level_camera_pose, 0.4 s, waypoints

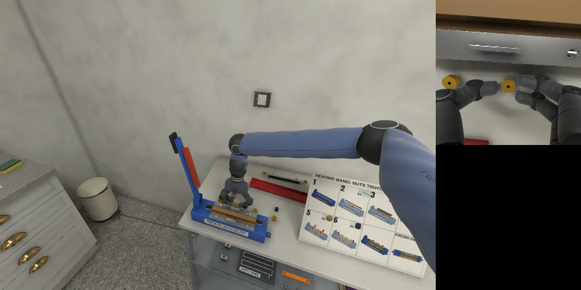R 85 749 613, 0 100 0, -94 0 34, 27, tips 0 -27 159, 15 23 160, -15 22 160. Camera 766, 0 54 84, 100 0 0
R521687403500600500406500534027t500500500i500500500m500500500

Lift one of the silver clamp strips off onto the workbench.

R521686403500600500405500532029t500501500i500502500m500502500
